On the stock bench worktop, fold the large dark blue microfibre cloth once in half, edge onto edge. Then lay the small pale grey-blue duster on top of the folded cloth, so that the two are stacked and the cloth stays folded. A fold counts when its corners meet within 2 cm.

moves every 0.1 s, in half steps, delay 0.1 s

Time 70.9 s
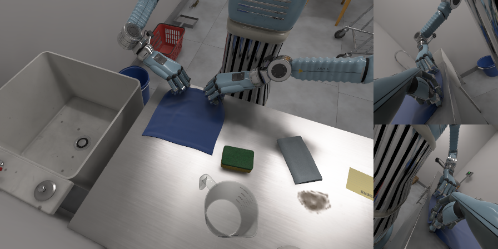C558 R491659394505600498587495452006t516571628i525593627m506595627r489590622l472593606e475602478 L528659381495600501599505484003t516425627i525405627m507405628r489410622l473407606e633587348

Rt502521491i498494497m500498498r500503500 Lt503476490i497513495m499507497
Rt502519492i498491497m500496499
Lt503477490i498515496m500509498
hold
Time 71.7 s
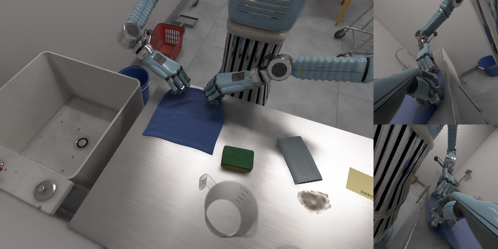C558 R490657394505600500585496448000t516581623i524596626m507598627r489594623l472597606e475602479 L528657381497600503599504488000t515421626i527408627m507405627r489410622l473407606e633587348

R494462480516526500500 L494462480512476490500i496512496
R490466474516526500500 L490466474512474490500
R489472472516526498500m499495498 L489472472514474490500i497513496
R489476468516526498500 L489476470514474492500m499510497
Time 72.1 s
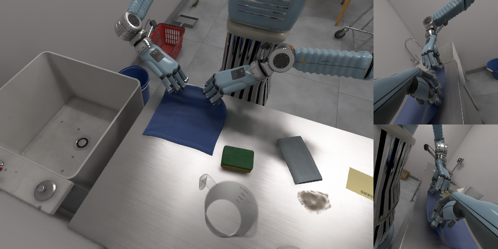C558 R489650390506599510576502435000t515581623i524596626m507598627r489594623l472597606e472599479 L527650377501599511600498505000t514421626i527408627m507404627r489410622l473407606e633586347

R489480466514526498500 L487480466512474492500
R487482464514526500500 L487484464512474490500
R487486464516526500500 L487486464512474490500
R487492466516524498500 L489492464512474490500
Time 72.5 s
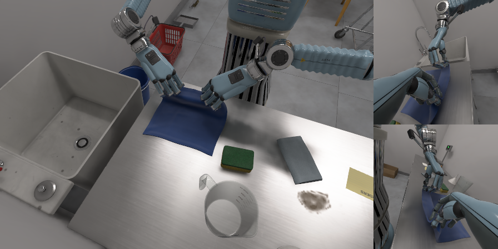C558 R486645382510597522559512420000t515582622i524596626m506599627r489594623l472597606e469599474 L524645369505597523596489526000t513421626i524408627m506404627r489410623l473407606e630585346

R487496466514524498500 L489496466512476490500
R487502466514526500500 L489502466512476492500e480496492
R487508468514524500500 L489508466512476492500
R487512470514524500500 L491512466512476492500
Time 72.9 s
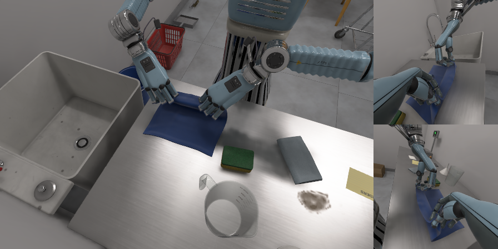C558 R484645375516594531544521413000t515582622i524596626m506599627r489594623l472597606e467599467 L522645362506594534588479542000t513421626i524408627m506404627r489409623l473407606e626585344

R487514470514524500500 L491514468512476492500
R489516470514522500500 L491518468510476490500
R487518468514522500500 L491518468510476490500
R487518468514524500500 L491518468510476492500
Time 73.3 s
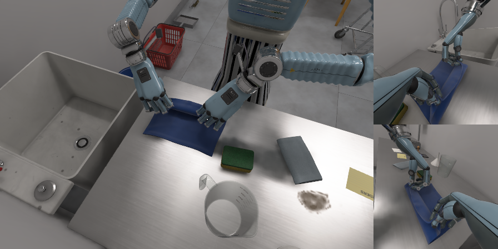C558 R481648369523590538528531409000t515582622i524596626m506599627r489594623l472597606e466600459 L519648356505590544578469555000t512421626i524408627m506404627r489410623l473407606e622586344

R487516466514524500500 L489516466510478492500
R485514464512522500500 L489514460510478492500
R481512458512520500500 L485512454510480492500
R479510452510518500500 L485510450508482494500
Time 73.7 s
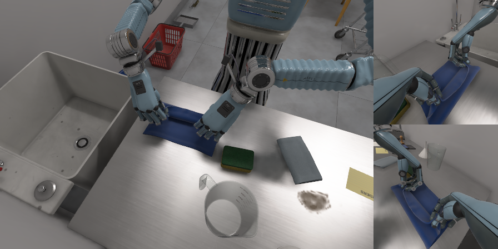C558 R479652361531585543513541410000t514582622i524596626m506599627r489594623l472597606e466602450 L516652348502585552566460564000t512421626i524409627m507404627r489410623l473407606e617587344

R481506448508516502500 L483508448506484494500
R483504452506512502500 L485506450506488496500
R485502460504508500500 L487502458504490498500
R490500478502504502500 L492500474
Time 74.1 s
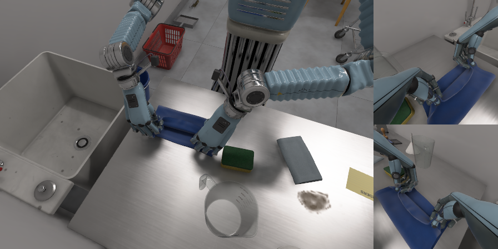C558 R475653350536582545504547412000t514582622i524596626m506599627r489594623l472597606e466601438 L512653337499582557557453567000t512421626i524409627m507404627r489410623l473407606e611587342

R496498494500502502500
hold
hold
R500500500
